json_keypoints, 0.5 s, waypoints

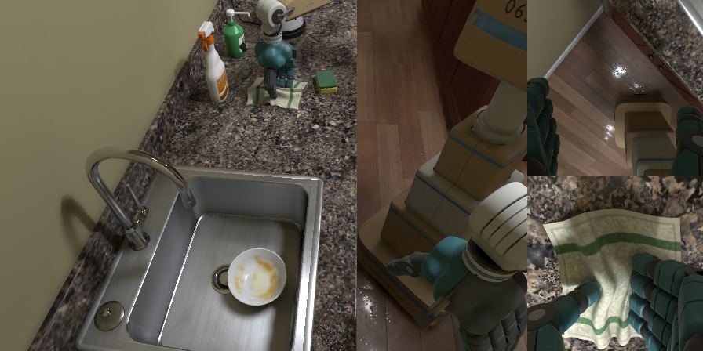R 388 -595 899, 0 0 -100, -77 -63 0, 39, tips 0 -34 180, 43 31 183, 14 31 183, -14 31 183, -43 31 183. L 652 242 1037, 0 0 -100, 0 -100 0, 156, tips 0 97 180, 43 -93 183, 14 -93 183, -14 -93 183, -43 -93 183. Camera 974 258 1650, -32 -56 -77, -81 58 -8
{"right": {"points": [387.8, -595.0, 1018.7, 411.0, -576.0, 898.8, 365.5, -613.4, 898.6], "thumb": [0.0, -34.0, 180.2], "index": [42.7, 30.8, 183.3], "middle": [14.2, 30.8, 183.3], "ring": [-14.2, 30.8, 183.3], "little": [-42.7, 30.8, 183.3]}, "left": {"points": [652.6, 241.4, 1157.0, 652.4, 153.4, 1036.8, 652.3, 329.8, 1037.1], "thumb": [0.0, 96.6, 180.2], "index": [42.7, -93.4, 183.4], "middle": [14.2, -93.4, 183.4], "ring": [-14.2, -93.4, 183.4], "little": [-42.7, -93.4, 183.4]}}

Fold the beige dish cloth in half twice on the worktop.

{"right": {"points": [392.8, -590.4, 1015.0, 430.3, -559.3, 895.3, 356.0, -620.2, 894.7], "thumb": [0.0, -53.2, 179.1], "index": [42.7, 48.9, 182.9], "middle": [14.2, 48.8, 182.9], "ring": [-14.2, 48.8, 182.9], "little": [-42.7, 48.9, 182.9]}, "left": {"points": [652.5, 241.3, 1156.8, 652.5, 153.2, 1036.8, 652.4, 329.6, 1036.9]}}
